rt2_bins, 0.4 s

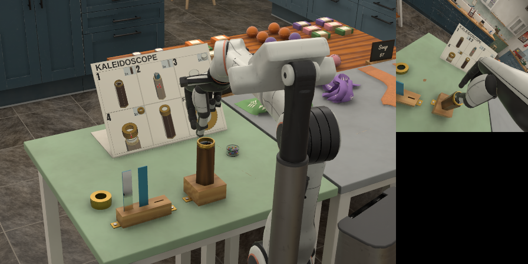R 519 -188 223, 5 -1 -100, 92 -38 5, 5, tips 21 47 177, 22 86 178, 9 62 105, -14 58 94, -30 55 85. Camera -621 920 1043, 63 -62 -47, -69 -72 2

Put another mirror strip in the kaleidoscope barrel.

0 132 163 135 128 128 128 236 129 126 128 128 129 128 128 128 128 128 128 128 128 128 128
